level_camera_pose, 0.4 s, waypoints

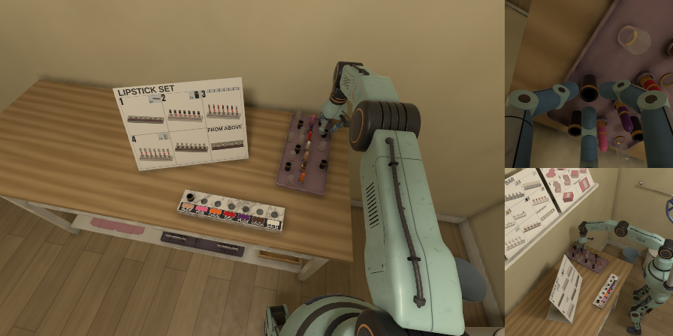R 301 693 661, 1 100 3, -98 0 21, 26, tips 0 -22 147, 18 11 146, -18 10 146. Base. Head -3 56. Camera 746, 0 83 56, 100 0 0
R575673415501600503402500521026t500500500i500500500m500500500 B500500500 E500500

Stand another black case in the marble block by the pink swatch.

R575677415501600503402500521026
